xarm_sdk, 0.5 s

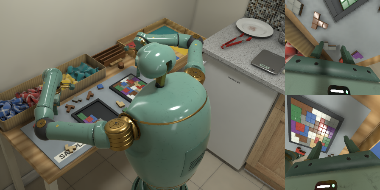R 498 -319 93, 0 0 -100, 61 -79 0, 72. L 581 204 67, 0 0 -100, -71 70 0, 56. Base. Camera -439 812 1215, 46 -59 -67, -73 -67 9
right.set_servo_cartesian([498.4, -319.4, 93.0, -180.0, 0.2, 37.7])
right.set_gripper_position(555)
left.set_servo_cartesian([581.0, 203.6, 66.7, 179.9, -0.1, -134.8])
left.set_gripper_position(433)
base.move(0.0, 0.0, 0.0)

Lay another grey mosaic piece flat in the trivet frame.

right.set_servo_cartesian([498.6, -319.6, 92.9, -180.0, 0.2, 37.7])
left.set_servo_cartesian([603.3, 223.0, 51.3, 180.1, -0.1, -124.0])
base.move(0.2, 0.2, 0.0)
